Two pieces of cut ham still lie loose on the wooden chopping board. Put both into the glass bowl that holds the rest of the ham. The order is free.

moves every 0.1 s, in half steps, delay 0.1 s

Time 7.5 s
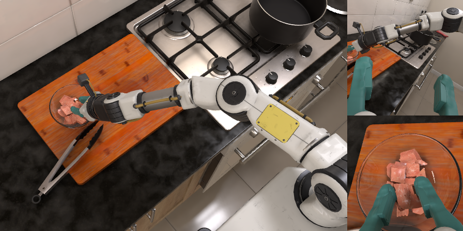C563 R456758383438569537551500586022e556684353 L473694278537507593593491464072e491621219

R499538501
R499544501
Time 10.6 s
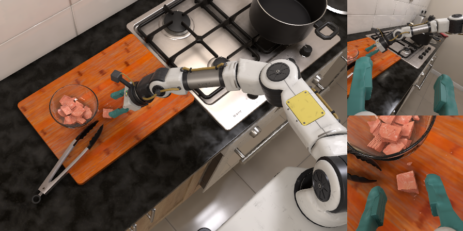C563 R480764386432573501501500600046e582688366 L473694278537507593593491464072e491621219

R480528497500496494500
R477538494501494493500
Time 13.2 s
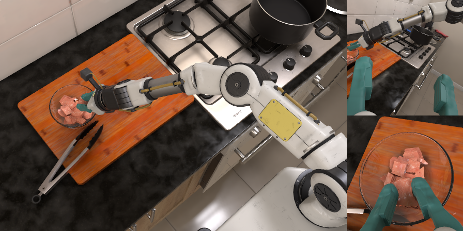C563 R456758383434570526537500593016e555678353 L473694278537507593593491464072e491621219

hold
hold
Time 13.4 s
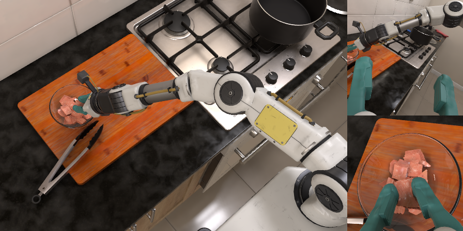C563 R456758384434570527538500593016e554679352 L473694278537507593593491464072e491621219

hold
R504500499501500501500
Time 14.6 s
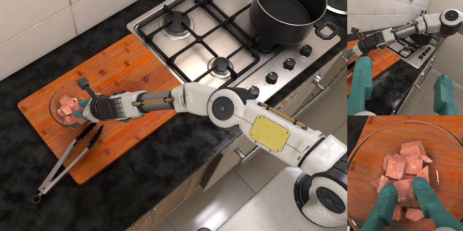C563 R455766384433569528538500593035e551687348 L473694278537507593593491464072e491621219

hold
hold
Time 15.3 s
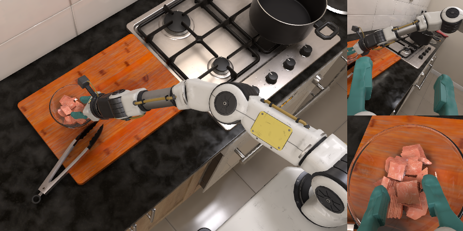C563 R456761383433569528538500593039e555680353 L473694278537506593593491464072e491621219

R559426469499500499500
R569438459499500499500
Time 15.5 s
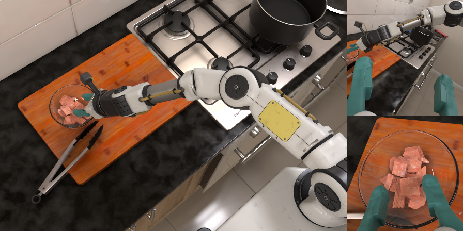C563 R461754381434569528538500592039e562672359 L473694278537506593593491463072e491621219

R576452454
R576464454497500497500
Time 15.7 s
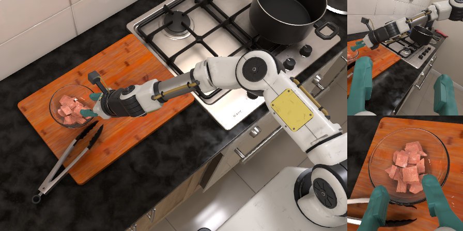C563 R468748377434570528538500592042e570668364 L473694278537506593593491463072e491621219

R562476463
R544486473
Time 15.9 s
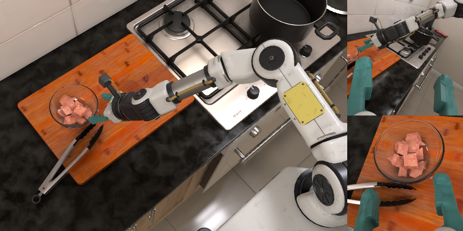C563 R475745372434570527538500592072e576665366 L473694278537506593593491463072e491621219

R523492486
hold
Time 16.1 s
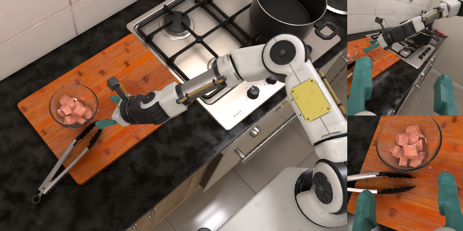C563 R478744370435571527538500592072e578664367 L473694278537506593593491464072e491621219

hold
hold
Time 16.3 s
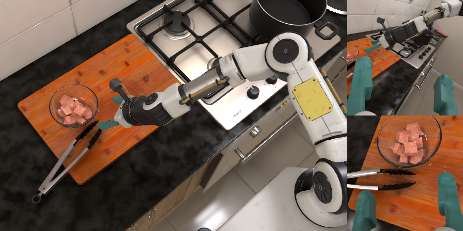C563 R479743370435571527538500592072e578664367 L473694278537506593593491464072e491621219

hold
hold
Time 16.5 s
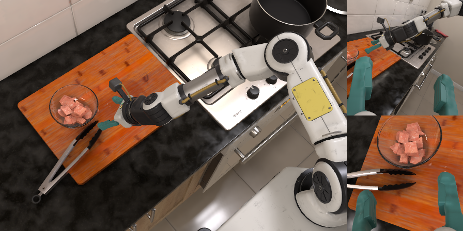C563 R479743370435571527538500592072e578664367 L473694278537506593593491464072e491621219

hold
hold
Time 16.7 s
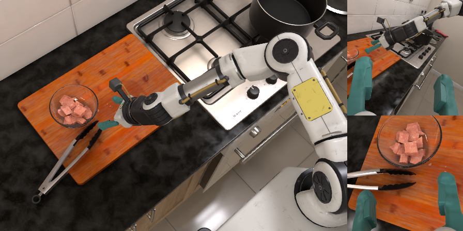C563 R479743370435571527538500592072e578664367 L473694278537507593593491464072e491621219

hold
hold
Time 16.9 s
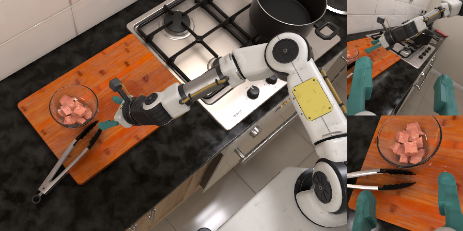C563 R479743370435571527538500592072e578664367 L473694278537507593593491464072e491621219

hold
hold
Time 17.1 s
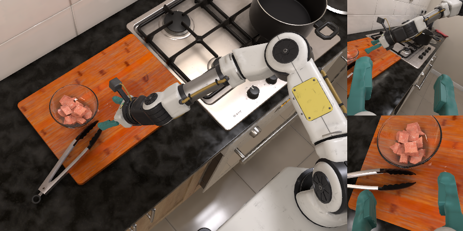C563 R479743370435571527538500592072e578664367 L473694278537507593593491464072e491621219

done
